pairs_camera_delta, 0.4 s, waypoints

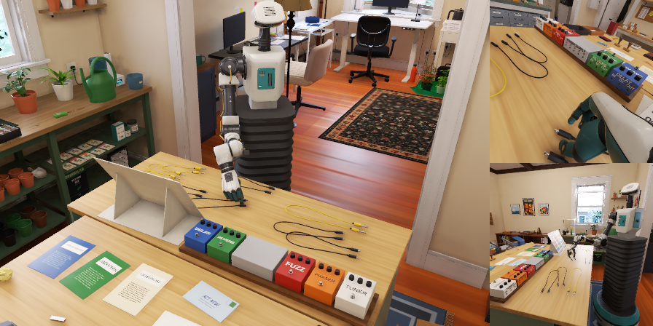R -13 161 1823, 36 81 47, 2 49 -87, 19, tips 15 21 125, 15 66 126, 7 44 74, -10 40 66, -21 39 60. Base. Camera 1051, 0 -88 -48

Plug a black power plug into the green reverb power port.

position x=+0 y=+0 z=+0 rotation rx=+0.1 ry=+0.2 rz=-0.3 grip=-12 thumb thumb_x=+1 thumb_y=+10 thumb_z=-2 index index_x=+1 index_y=-7 index_z=-2 middle middle_x=+0 middle_y=+0 middle_z=-2 ring ring_x=+0 ring_y=+0 ring_z=-1 little little_x=+0 little_y=+0 little_z=-1 | base forward=+0 left=+0 turn_left=+0.0
